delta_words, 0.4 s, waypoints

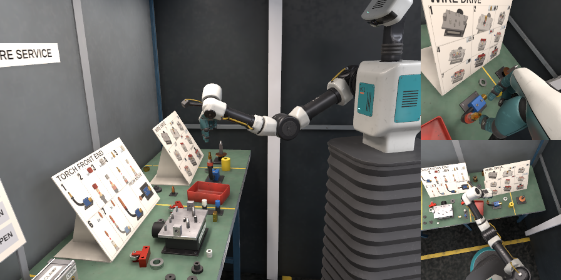R -35 373 1354, 0 100 0, -19 0 98, 17, tips 14 24 124, 15 69 126, 6 44 74, -10 41 65, -22 39 59. Base. Camera 600, -1 27 96, 100 4 0

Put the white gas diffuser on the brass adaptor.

R left 7 up 12 near 2 close 1t499500500i500501500m500500500r500499501l500500500 B500500500
